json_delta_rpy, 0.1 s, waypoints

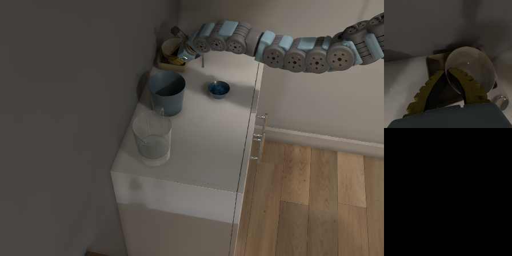R 613 637 35, 51 46 -73, 84 -42 33, 2. Base. Camera -764 836 1158, 66 -13 -74, -19 -98 0

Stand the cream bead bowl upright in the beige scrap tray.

{"arm": {"position": {"x": 0.9, "y": -0.2, "z": -0.8}, "rotation": {"roll": 0.0, "pitch": -0.1, "yaw": 0.0}, "grip": 0.09}, "base": {"forward": 0.2, "left": -0.1, "turn_left": 0.0}}
